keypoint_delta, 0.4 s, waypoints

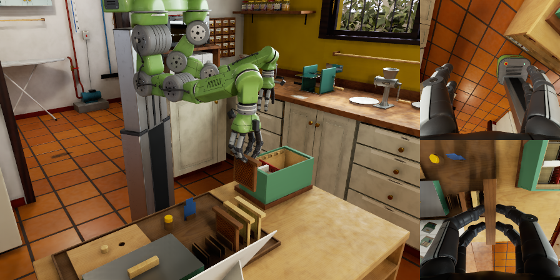R 109 448 956, 0 100 -1, 81 1 58, 15, tips 18 -15 147, 18 16 146, -18 16 146, -18 -15 146. L 289 469 1631, 0 100 0, -40 0 -92, 126, tips 18 74 147, 18 -74 147, -18 -74 147, -18 74 147. Base. Camera 725, -1 38 93, 100 1 0

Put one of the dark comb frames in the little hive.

R591495622514500511490500493t500510496i500485494m500486494r500513494 L500500500 B500500500
